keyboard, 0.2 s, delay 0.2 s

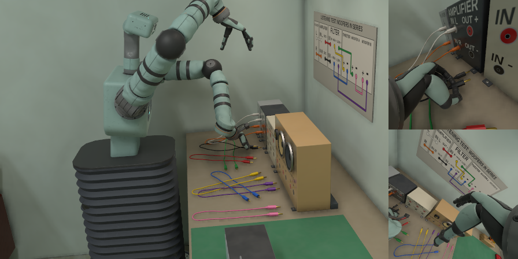R 130 257 1600, -6 99 10, 100 6 -4, 81, tips 13 -10 103, 18 89 104, 3 90 105. L 180 741 1810, 50 86 -3, -6 0 -100, 2, tips 15 -28 90, 15 -48 91, 5 -36 55. Base. Camera 1562, -3 33 94, 100 9 0

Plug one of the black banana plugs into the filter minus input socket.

R> s1 L> d15 s12 q2 x2 middle 0 -1 -1
